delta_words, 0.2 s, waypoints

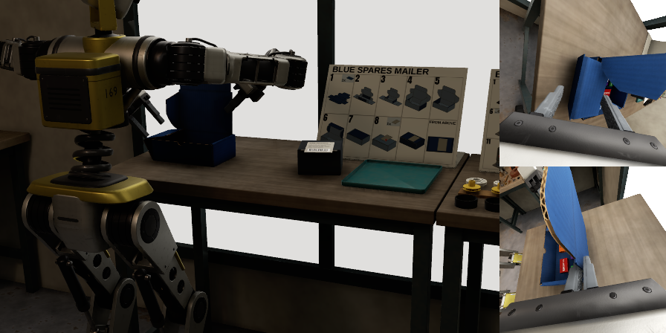R -75 392 2094, -68 70 22, 40 10 91, 5. L -322 450 2126, 63 78 -8, 71 -61 -37, 70. Base. Camera 541, -1 27 96, 100 3 0

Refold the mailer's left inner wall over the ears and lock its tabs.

R right 0 tipaway 0 close 5 L left 2 down 2 tipnear 1 tipright 1
